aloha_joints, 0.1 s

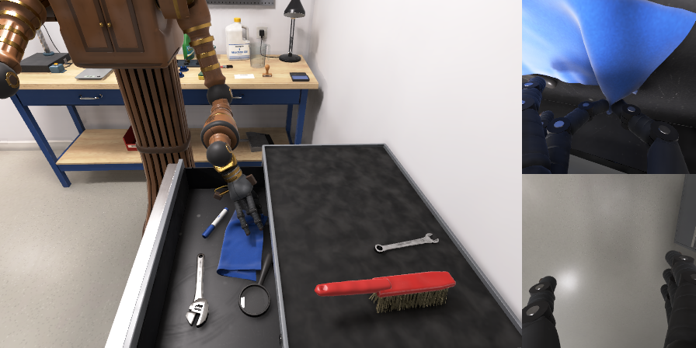R joints 54 0 62 0 -115 -90, 699 -237 316, 0 0 -100, 0 100 0, 126, tips 0 -75 145, 23 74 147, 0 74 147, -23 74 147. L joints 4 15 85 -16 -71 -6, 534 464 51, 31 50 -81, -95 24 -21, 1, tips 0 12 144, 23 -80 144, 0 -7 144, -23 -77 145. Torso joints 906. Camera 1132 425 708, -77 6 -63, 6 100 2
[0.062, 0.270, 1.489, -0.278, -1.234, -0.100, 0.01, 0.000, 0.012, 0.144, 0.023, -0.080, 0.144, 0.000, -0.007, 0.144, -0.023, -0.077, 0.145, 0.935, 0.001, 1.077, 0.000, -2.011, -1.571, 1.00, 0.000, -0.075, 0.145, 0.023, 0.074, 0.147, 0.000, 0.074, 0.147, -0.023, 0.074, 0.147, 0.906]

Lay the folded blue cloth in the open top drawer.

[0.054, 0.270, 1.453, -0.293, -1.176, -0.075, 0.00, 0.000, 0.003, 0.141, 0.023, -0.078, 0.145, 0.000, 0.003, 0.139, -0.023, -0.078, 0.145, 0.936, 0.001, 1.074, 0.000, -2.010, -1.571, 1.00, 0.000, -0.075, 0.145, 0.023, 0.074, 0.147, 0.000, 0.074, 0.147, -0.023, 0.074, 0.147, 0.906]
